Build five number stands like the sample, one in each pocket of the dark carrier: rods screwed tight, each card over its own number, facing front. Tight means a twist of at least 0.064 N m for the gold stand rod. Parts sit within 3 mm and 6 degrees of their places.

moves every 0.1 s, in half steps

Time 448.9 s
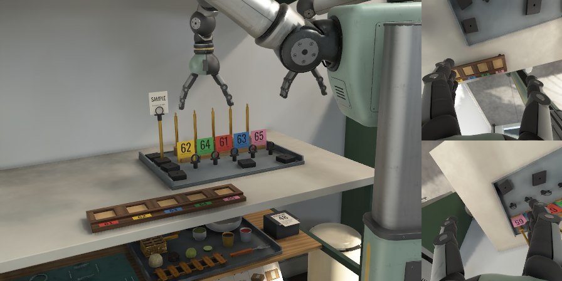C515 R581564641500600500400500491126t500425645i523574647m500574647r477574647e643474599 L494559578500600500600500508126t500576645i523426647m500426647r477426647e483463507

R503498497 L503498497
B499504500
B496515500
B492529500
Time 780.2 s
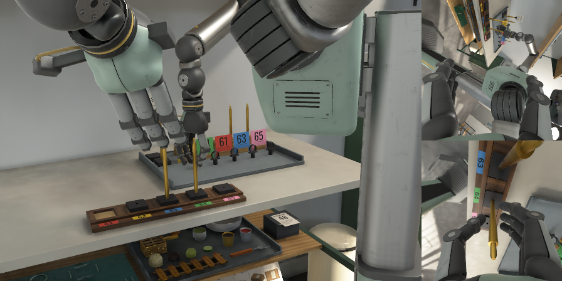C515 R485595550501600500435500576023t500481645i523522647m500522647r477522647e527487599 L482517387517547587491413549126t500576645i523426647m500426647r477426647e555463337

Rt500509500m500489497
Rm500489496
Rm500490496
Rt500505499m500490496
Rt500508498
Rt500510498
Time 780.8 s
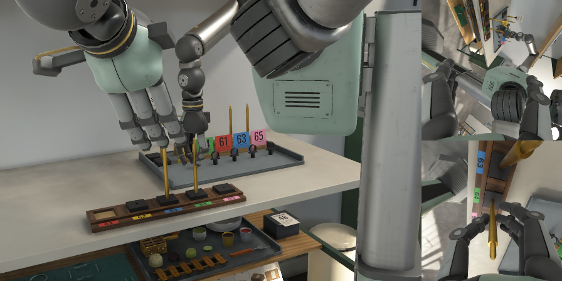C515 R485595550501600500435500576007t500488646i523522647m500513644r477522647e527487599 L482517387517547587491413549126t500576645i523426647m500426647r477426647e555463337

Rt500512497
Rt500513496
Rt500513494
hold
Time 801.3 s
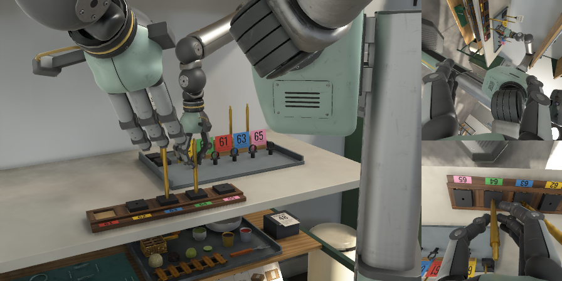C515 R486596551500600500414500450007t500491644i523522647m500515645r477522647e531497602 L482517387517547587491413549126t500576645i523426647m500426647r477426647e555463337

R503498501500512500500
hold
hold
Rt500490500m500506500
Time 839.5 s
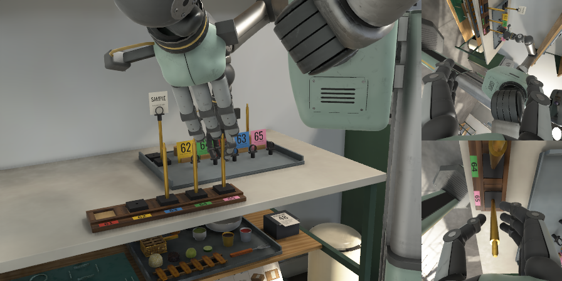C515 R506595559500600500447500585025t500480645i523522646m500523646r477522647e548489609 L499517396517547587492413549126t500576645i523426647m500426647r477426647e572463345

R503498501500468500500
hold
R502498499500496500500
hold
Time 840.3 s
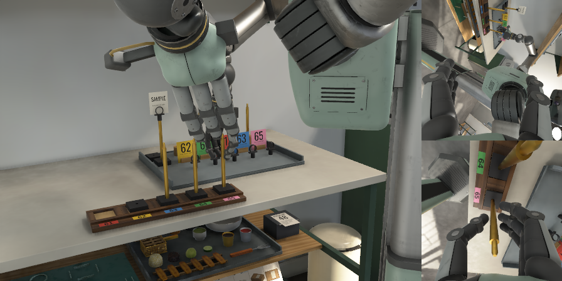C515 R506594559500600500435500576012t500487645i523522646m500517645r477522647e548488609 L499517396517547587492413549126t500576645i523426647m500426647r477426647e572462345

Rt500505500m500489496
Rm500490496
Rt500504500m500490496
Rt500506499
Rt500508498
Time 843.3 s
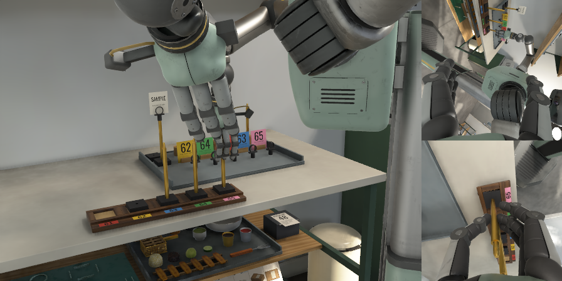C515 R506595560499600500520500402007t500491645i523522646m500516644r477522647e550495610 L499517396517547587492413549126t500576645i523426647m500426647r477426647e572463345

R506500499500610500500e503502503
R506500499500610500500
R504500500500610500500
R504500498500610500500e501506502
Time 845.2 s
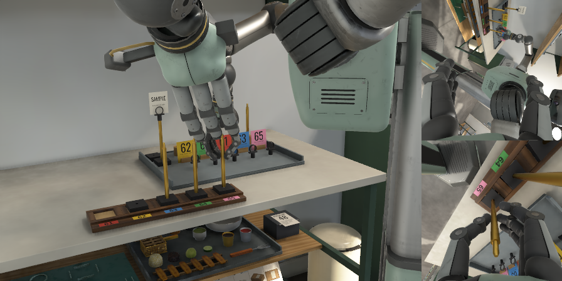C515 R506595559500600500407500537009t500490645i523522646m500516644r477522647e551498611 L499517396517547587492413549126t500576645i523426647m500426647r477426647e572463345

Rt500494498
Rt500491499m500507500
R503498501t500494501m500504502
Rm500502502
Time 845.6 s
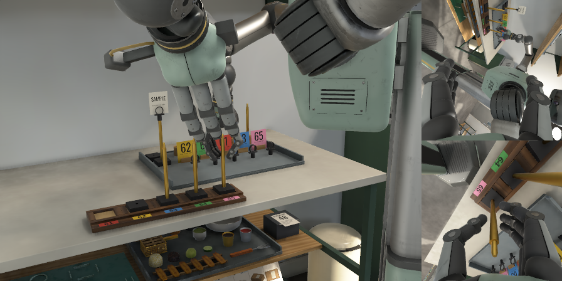C515 R506595559500600500407500537024t500481643i523522646m500523644r477522647e551498611 L499517396517547587492413549126t500576645i523426647m500426647r477426647e572463345

Rm500499502
Rt500500501m500499501
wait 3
R503500501500484500500e494492496
R501500502500464500500
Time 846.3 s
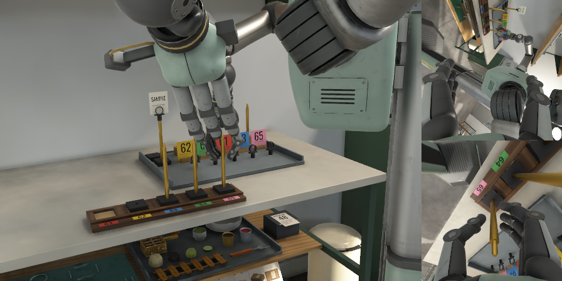C515 R506595559500600500406500533025t500480645i523522646m500523646r477522647e551497611 L499517396517547587492413549126t500576645i523426647m500426647r477426647e572463345

R501498502500434500500
R503500501500406500500
R503498501501392502500e496494495
R501498502500390500500
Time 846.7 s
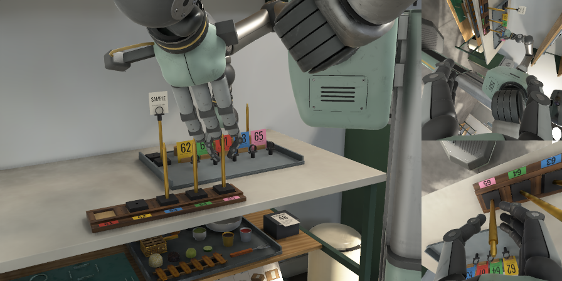C515 R506595560500600500404500471025t500480645i523522646m500523646r477522647e551497611 L499517396517547587492413549126t500576645i523426647m500426647r477426647e571462345

R500498500500392500500
R501498502500390500500e497494497
R501498502500388500500
R500498500500390500500
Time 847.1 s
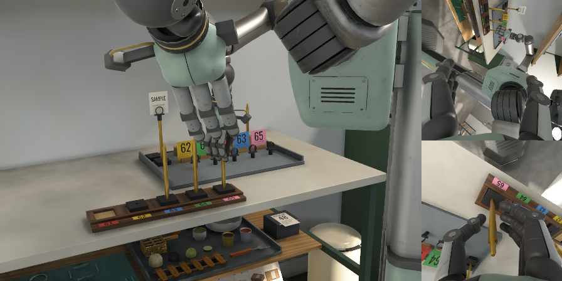C515 R506595560500600500455500411025t500480645i523522646m500523646r477522647e550495611 L499517396517547587492413549126t500576645i523426647m500426647r477426647e572463345

R502500499500390500500e495492498
R502500499500392500500
R500498500501390502500
R499500498500392500500e495494498
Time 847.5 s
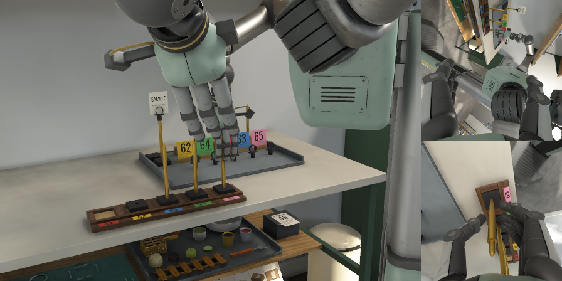C515 R506595560500600500534500406025t500480645i523522646m500523646r477522647e550494610 L499517396517547587492413549126t500576645i523426647m500426647r477426647e572462345

R502500499500390500500
R502498499500390500500
R502498499500392500500e497492499
R502498499500392500500
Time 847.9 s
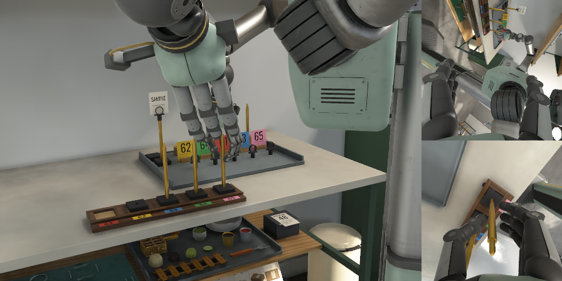C515 R505595559500600500592500461025t500480645i523522646m500523646r477522647e549493610 L499517396517547587492413549126t500576645i523426647m500426647r477426647e572463345

R501498497500392500500
R503500497500390500500e495492498
R504500498501390502500
R504498498501390502500
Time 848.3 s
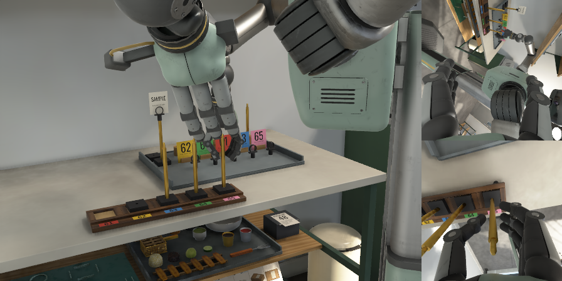C515 R505595559500600500591500541025t500480645i523522646m500523646r477522647e548492609 L499517396517547587492413549126t500576645i523426647m500426647r477426647e572463345

R504498500500392500500e497490497
R504500500500392500500
R503500501500390500500
R504500500500388500500e499494498
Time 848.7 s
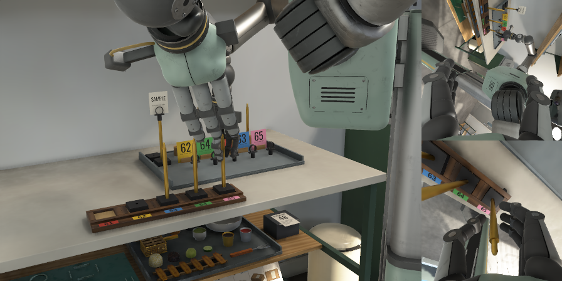C515 R506595559500600500533500594025t500480645i523522646m500523646r477522647e548490609 L499517396517547587492413549126t500576645i523426647m500426647r477426647e572462345

R503498501500390500500
R504498500500396500500
R504500500500410500500
R503500501500428500500e499492498
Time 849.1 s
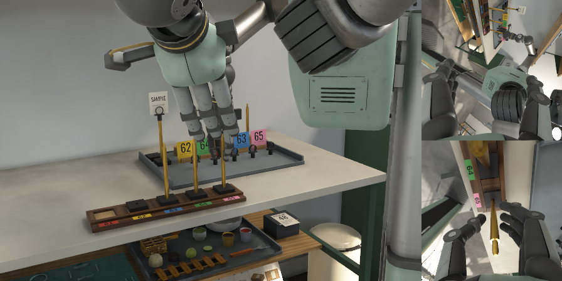C515 R506595559500600500459500591025t500480645i523522646m500523646r477522647e548489609 L499517396517547587492413549126t500576645i523426647m500426647r477426647e572462345

R503500501500450500500
R503498501500468500500
R503498501500486500500
hold
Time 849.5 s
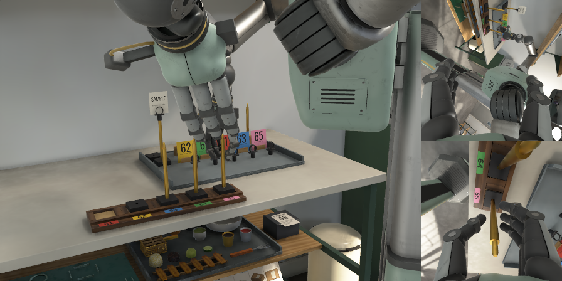C515 R506595559500600500436500577025t500480645i523522646m500523646r477522647e548488609 L499517396517547587492413549126t500576645i523426647m500426647r477426647e572463345

hold
Rt500509500m500495501
Rm500490497
Rt500509500m500489497
Rm500489496
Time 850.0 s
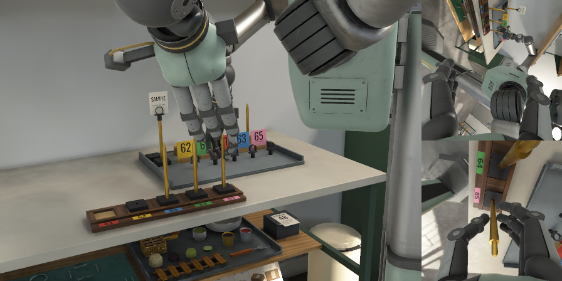C515 R506595559500600500436500577010t500488645i523522646m500516645r477522647e548488609 L499517396517547587492413549126t500576645i523426647m500426647r477426647e572463345

Rm500490496
Rt500504499m500490496
Rt500506499
Rt500508498
Rt500509497
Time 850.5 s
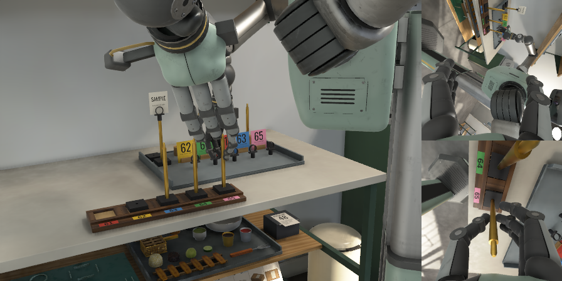C515 R506595559500600500436500577007t500489646i523522646m500514644r477522647e548488609 L499517396517547587492413549126t500576645i523426647m500426647r477426647e572463345

Rt500510496
Rt500510495
hold
R502498499500502500500
R500498500500514500500
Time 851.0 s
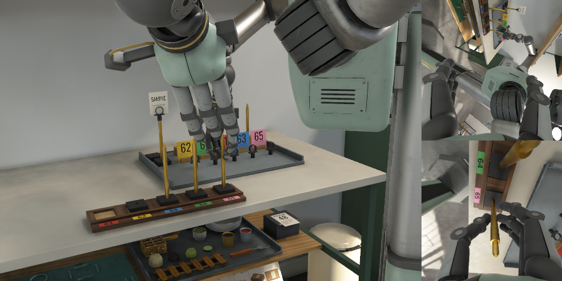C515 R506595559500600500438500578007t500491645i523522646m500516645r477522647e548488609 L499517396517547587492413549126t500576645i523426647m500426647r477426647e572463345

R500498500500534500500
R500498500500566500500
R500500500500594500500e498504501
R500500500501606502500
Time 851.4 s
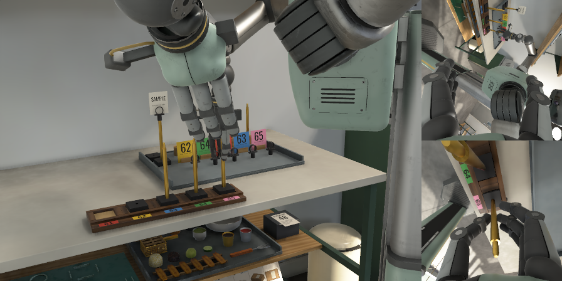C515 R506595559501600500488500599007t500491645i523522646m500516645r477522647e547489609 L499517396517547587492413549126t500576645i523426647m500426647r477426647e572463345

R498498501501608502500
R499498503500610500500e501504502
R501498502498610501500
R501498502500610500500
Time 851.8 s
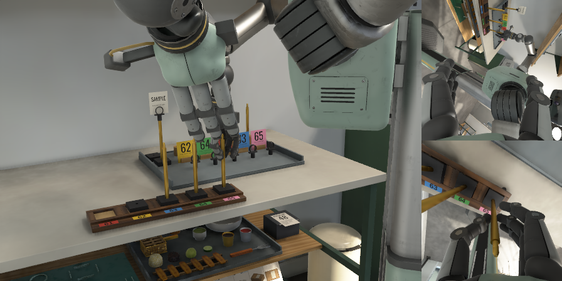C515 R505595559500600500564500577007t500491645i523522646m500516645r477522647e548491609 L499517396517547587492413549126t500576645i523426647m500426647r477426647e572463345

R502498504500610500500e500504500
R502498504500608500500
R501498502500608500500
R502498504500610500500e503504501
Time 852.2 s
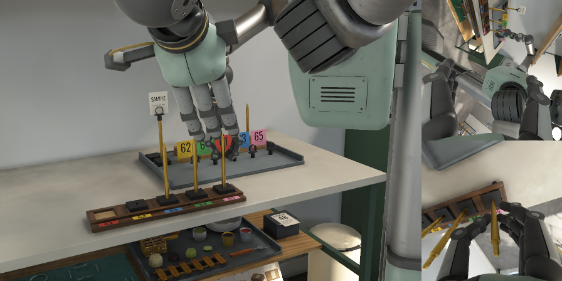C515 R505595560500600500600500506007t500491645i523522646m500516645r477522647e548492610 L499517396517547587492413549126t500576645i523426647m500426647r477426647e572462345

R503498503500612500500
R503498503500610500500
R505498502500610500500
R505498502500608500500e505502502
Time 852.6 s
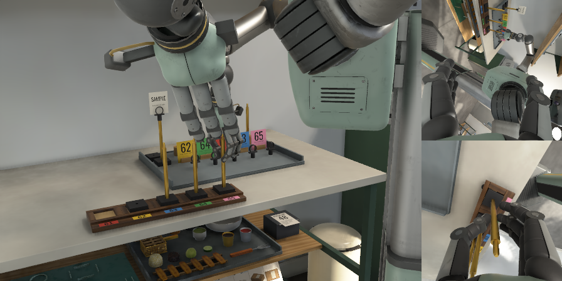C515 R505595560500600500572500431007t500491645i523522646m500516645r477522647e549494610 L499517396517547587492413549126t500576645i523426647m500426647r477426647e572463345

R505500502500608500500
R505498502500608500500
R506498499500610500500e503504503
R506500499500610500500
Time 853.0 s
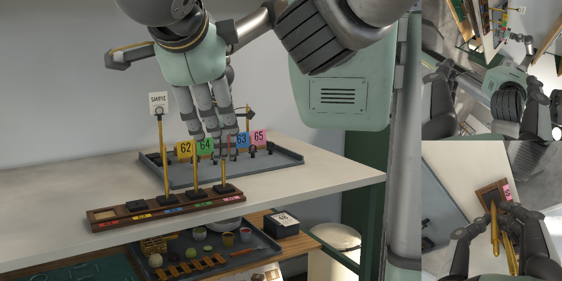C515 R506595560500600500500500400007t500491645i523522646m500516645r477522647e551495611 L499517396517547587492413549126t500576645i523426647m500426647r477426647e572463345

R506500499500610500500
R506498499500610500500e503504501
R505498498500610500500
R503500497500608500500
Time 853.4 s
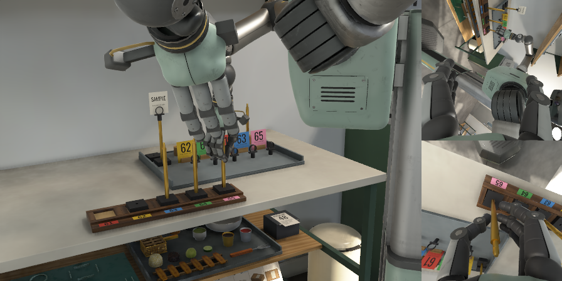C515 R507595560500600500426500432007t500491645i523522646m500516645r477522647e551496611 L499517396517547587492413549126t500576645i523426647m500426647r477426647e572462345

R503498497500608500500e497502499
R501498497501608502500
R501500497501608502500
R504500498500590500500
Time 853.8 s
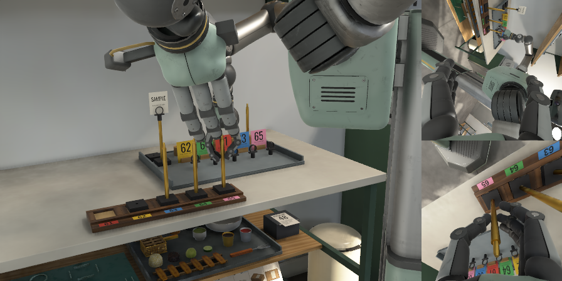C515 R506595559500600501400500504007t500491645i523522646m500516645r477522647e551497611 L499517396517547587492413549126t500576645i523426647m500426647r477426647e571462345

R502500499500572500500e498498501
R500498500500550500500
R500498500500530500500
R502500499500514500500
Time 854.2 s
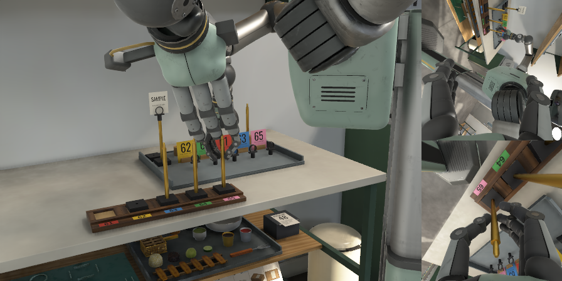C515 R506595559500600501407500536007t500491645i523522646m500516645r477522647e550497611 L499517396517547587492413549126t500576645i523426647m500426647r477426647e571462345

hold
hold
Rt500491500m500506500
Rt500494498m500505499
Rt500494498
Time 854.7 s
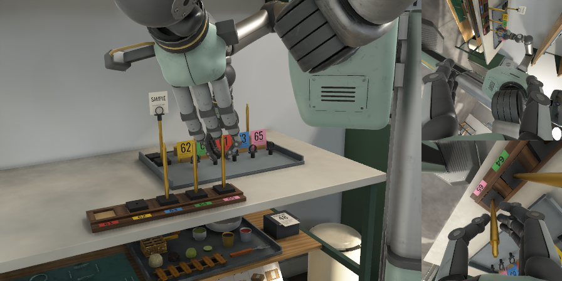C515 R506595559500600501407500536014t500487644i523522646m500518644r477522647e550498611 L499517396517547587492413549126t500576645i523426647m500426647r477426647e571462345

Rt500491499m500507500
Rt500494501m500504502
Rm500502502
Rm500499502
Rt500500501m500499501
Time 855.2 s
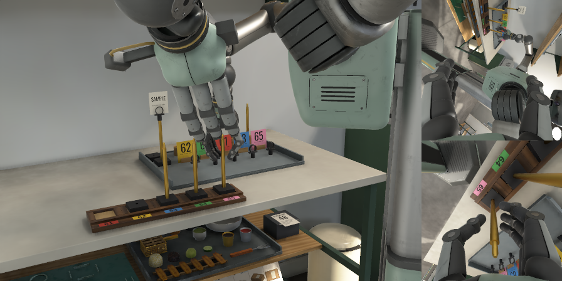C515 R506595559500600501407500536025t500480644i523522646m500523646r477522647e550498611 L499517396517547587492413549126t500576645i523426647m500426647r477426647e571462345

hold
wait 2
R501498502500486500500
R501498502500466500500
R501500502498436501500
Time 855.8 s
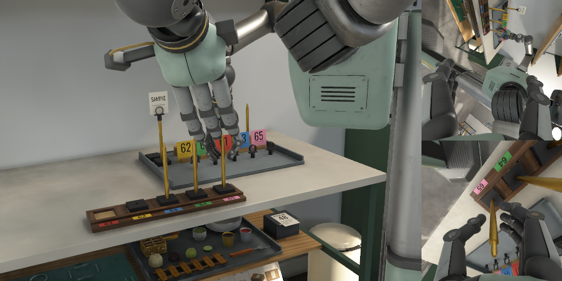C515 R506595559500600501403500525025t500480645i523522646m500523646r477522647e550498611 L499517396517547587492413549126t500576645i523426647m500426647r477426647e571462345

R503500501498410501500e501494497
R503498501500398500500
R501498502500394500500
R501498502500396500500
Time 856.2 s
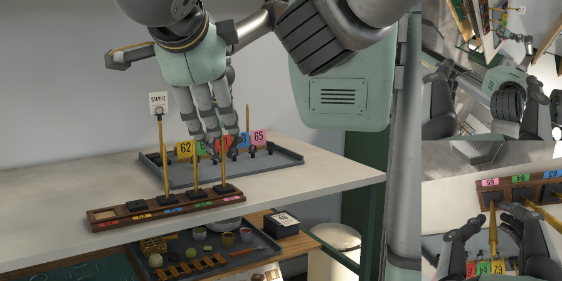C515 R506595560500600500411500455025t500480645i523522646m500523646r477522647e551497611 L499517396517547587492413549126t500576645i523426647m500426647r477426647e572463345

R501500502500396500500e497492499
R501500502500398500500
R500498500500396500500
R500498500500396500500e498494501
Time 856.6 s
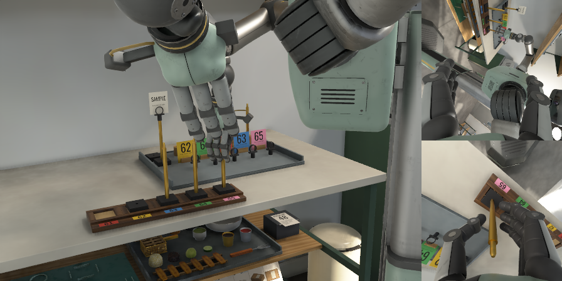C515 R506595560500600500468500405025t500480645i523522646m500523646r477522647e550496611 L499517396517547587492413549126t500576645i523426647m500426647r477426647e572463345

R500498500501396502500
R500500500501398502500
R502500499500396500500e494492496
R500500500500394500500
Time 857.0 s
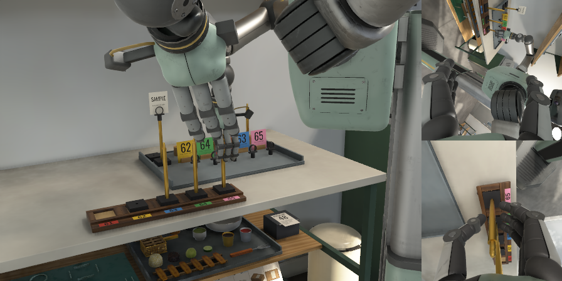C515 R506595560500600500544500410025t500480645i523522646m500523646r477522647e550494610 L499517396517547587492413549126t500576645i523426647m500426647r477426647e572463345

R499498498500396500500
R502498499500398500500e494492496
R502498499500396500500
R502500499500396500500
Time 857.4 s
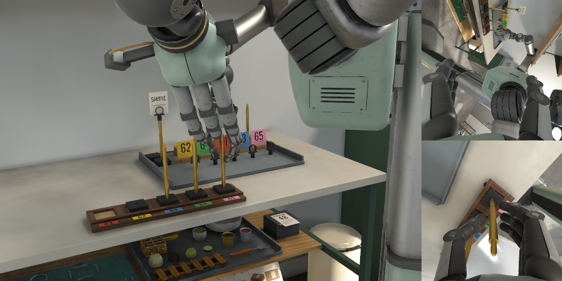C515 R505595560500600500594500467025t500480645i523522646m500523646r477522647e549493610 L499517396517547587492413549126t500576645i523426647m500426647r477426647e572462345

R504500498500398500500
R504498498501410502500e497492497
R504498498501430502500
R504500498500452500500
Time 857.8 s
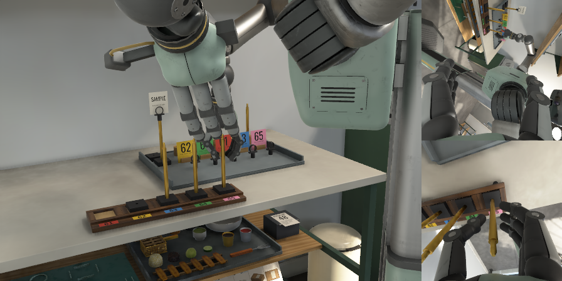C515 R505595559500600500595500531025t500480645i523522646m500523646r477522647e548492609 L499517396517547587492413549126t500576645i523426647m500426647r477426647e572462345

R502500499500470500500
R502500499500486500500
hold
R503498501
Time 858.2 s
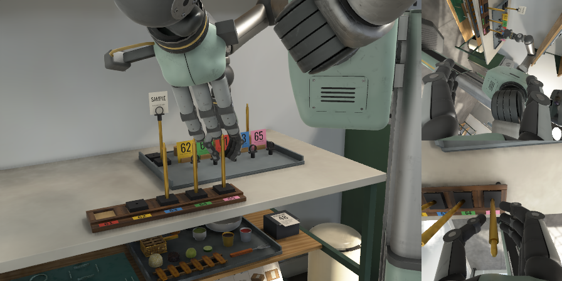C515 R505595559500600500590500544025t500480645i523522646m500523646r477522647e548492609 L499517396517547587492413549126t500576645i523426647m500426647r477426647e572462345

hold
Rt500509500m500495501
Rm500489497
Rt500509500m500489497
Rt500505500m500489496
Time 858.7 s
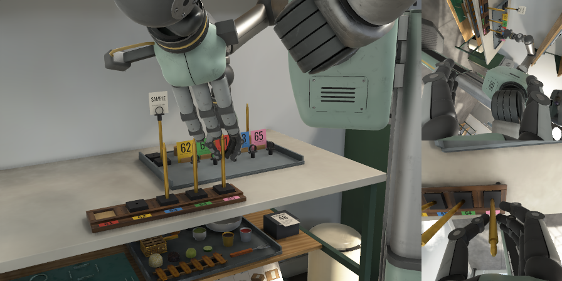C515 R505595559500600500590500544009t500488645i523522646m500515645r477522647e548492609 L499517396517547587492413549126t500576645i523426647m500426647r477426647e572462345

Rt500504500m500490496
Rt500505499m500490496
Rt500507498
Rt500509497
Rt500510496
Rt500511496
Rt500511495
hold
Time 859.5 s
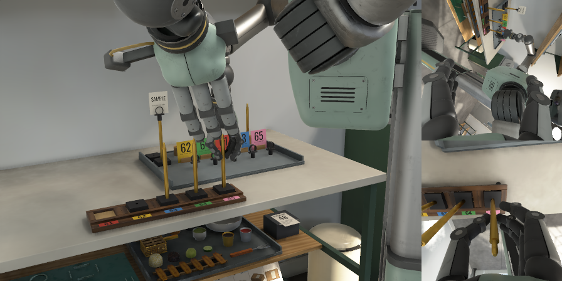C515 R505595559500600500590500544007t500490645i523522646m500515645r477522647e548492609 L499517396517547587492413549126t500576645i523426647m500426647r477426647e572462345

hold
hold
R501500502500514500500
R498500501500534500500
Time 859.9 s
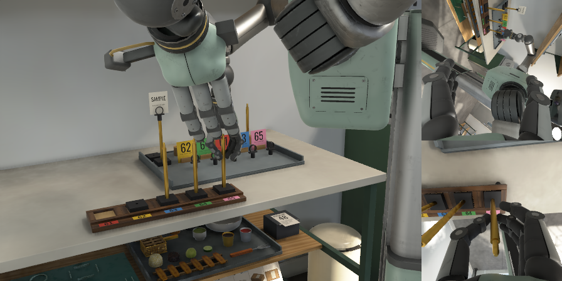C515 R505595559500600500591500540007t500491645i523522646m500515645r477522647e548492609 L499517396517547587492413549126t500576645i523426647m500426647r477426647e572462345

R501500502500558500500
R501500502500578500500e501500502
R502500504498586501500
R502500504500586500500
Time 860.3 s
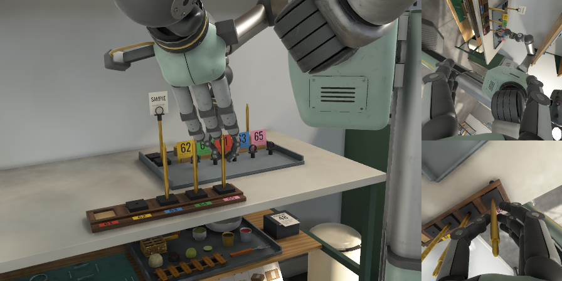C515 R505595559500600499599500489007t500491645i523522646m500515645r477522647e548493610 L499517396517547587492413549126t500576645i523426647m500426647r477426647e572462345

R504498505500588500500
R504498505500588500500e505502502
R504498505500590500500
R503498503500590500500
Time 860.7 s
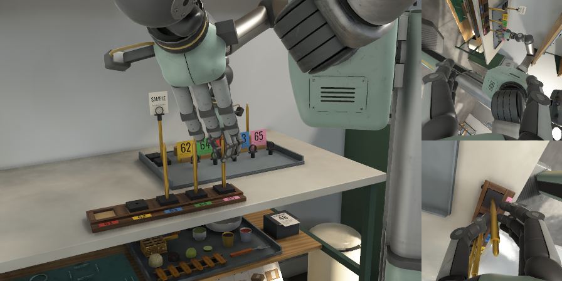C515 R505595560500600500571500430007t500491645i523522646m500515645r477522647e549494610 L499517396517547587492413549126t500576645i523426647m500426647r477426647e572462345

R503500503500588500500
R503500503500586500500e503500501
R503498501500578500500
R504498500500566500500
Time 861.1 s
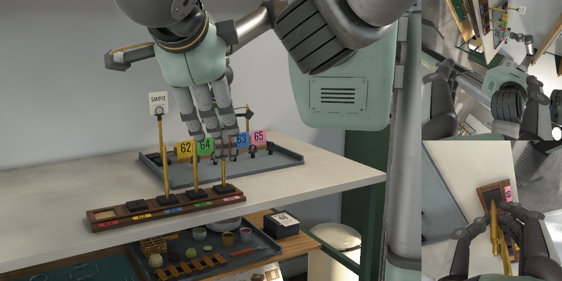C515 R505595561500600500516500401007t500491645i523522646m500516645r477522647e550495610 L499517396517547587492413549126t500576645i523426647m500426647r477426647e572463345

R504498500500548500500
R503498501500530500500
R503498501500514500500
hold
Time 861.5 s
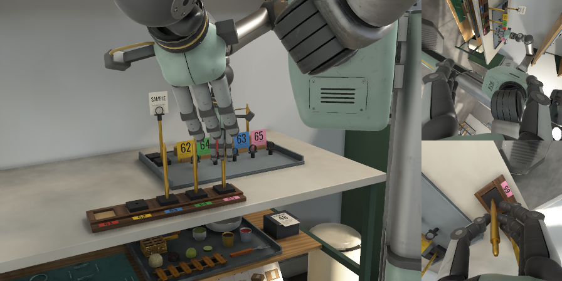C515 R505595561500600500491500400007t500491645i523522646m500516645r477522647e550496611 L499517396517547587492413549126t500576645i523426647m500426647r477426647e572463345

hold
R503498501500512500500
R504498500500526500500
R504498500500540500500
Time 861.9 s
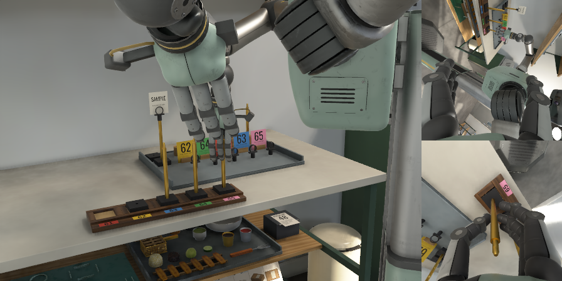C515 R506595561500600500481500402007t500491645i523522646m500516645r477522647e551496611 L499517396517547587492413549126t500576645i523426647m500426647r477426647e572463345

R504498500500546500500e500496500
R504498500500538500500
R504498498501526502500
hold
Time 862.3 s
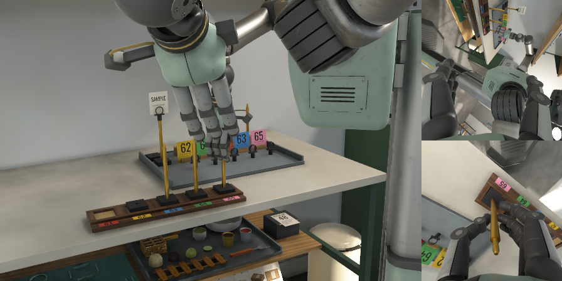C515 R506595561500600500455500411006t500492645i523522646m500515645r477522647e551496611 L499517396517547587492413549126t500576645i523426647m500426647r477426647e572462345

R504498500500504500500
hold
hold
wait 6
Rt500492499m500505499
